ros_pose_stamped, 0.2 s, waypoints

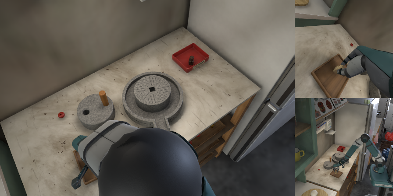R 562 -41 50, 0 1 -100, 99 -12 0, 5, tips 15 33 125, 15 62 126, 6 44 74. Base. Camera 214 19 789, 39 -40 -83, -76 -64 -5
pose: {position: {x: 0.5619, y: -0.0409, z: 0.0502}, orientation: {x: -0.749, y: -0.662, z: -0.002, w: 0.004}}
gripper: {position: 0.0046}
thumb: {thumb_x: 0.0150, thumb_y: 0.0333, thumb_z: 0.1252}
index: {index_x: 0.0153, index_y: 0.0619, index_z: 0.1259}
middle: {middle_x: 0.0062, middle_y: 0.0438, middle_z: 0.0742}
base: {forward: 0.0000, left: 0.0000, turn_left: 0.000}

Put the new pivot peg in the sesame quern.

pose: {position: {x: 0.5618, y: -0.0428, z: 0.0642}, orientation: {x: -0.750, y: -0.661, z: -0.004, w: 0.000}}
gripper: {position: 0.0000}
thumb: {thumb_x: 0.0170, thumb_y: 0.0503, thumb_z: 0.1182}
index: {index_x: 0.0183, index_y: 0.0459, index_z: 0.1199}
middle: {middle_x: 0.0063, middle_y: 0.0437, middle_z: 0.0724}
base: {forward: -0.0001, left: 0.0000, turn_left: 0.001}
